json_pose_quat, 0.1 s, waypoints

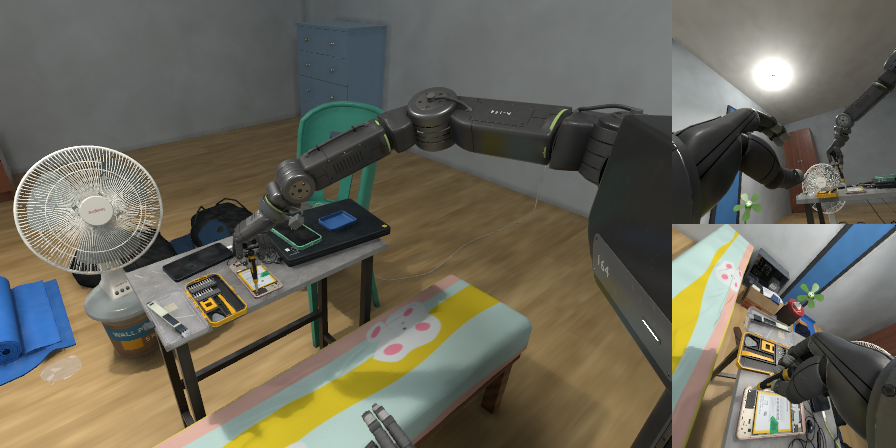R 680 -271 98, 3 -4 -100, 95 31 1, 6, tips 13 30 104, 19 49 105, 5 49 105, -8 36 46, -19 35 42. L 398 83 110, 53 -82 -19, -42 -7 -90, 41, tips 12 -13 105, 20 -66 106, 5 -66 105, -8 -34 55, -18 -33 50. Camera 416 414 602, 11 -86 -50, -99 -12 0
{"right": {"position": [0.680, -0.271, 0.098], "rotation": [0.023, 0.586, 0.810, -0.010], "gripper": 0.006, "thumb": [0.013, 0.030, 0.104], "index": [0.019, 0.049, 0.105], "middle": [0.005, 0.049, 0.105], "ring": [-0.008, 0.036, 0.046], "little": [-0.019, 0.035, 0.042]}, "left": {"position": [0.398, 0.083, 0.110], "rotation": [0.054, -0.362, 0.680, -0.636], "gripper": 0.041, "thumb": [0.012, -0.013, 0.105], "index": [0.020, -0.066, 0.106], "middle": [0.005, -0.066, 0.105], "ring": [-0.008, -0.034, 0.055], "little": [-0.018, -0.033, 0.050]}}

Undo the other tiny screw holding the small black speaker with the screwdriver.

{"right": {"position": [0.681, -0.273, 0.096], "rotation": [0.024, 0.360, 0.933, 0.002], "gripper": 0.000, "thumb": [0.015, 0.049, 0.096], "index": [0.017, 0.039, 0.101], "middle": [0.005, 0.039, 0.100], "ring": [-0.008, 0.034, 0.048], "little": [-0.018, 0.035, 0.042]}, "left": {"position": [0.399, 0.083, 0.110], "rotation": [0.057, -0.361, 0.682, -0.634], "little": [-0.018, -0.033, 0.049]}}
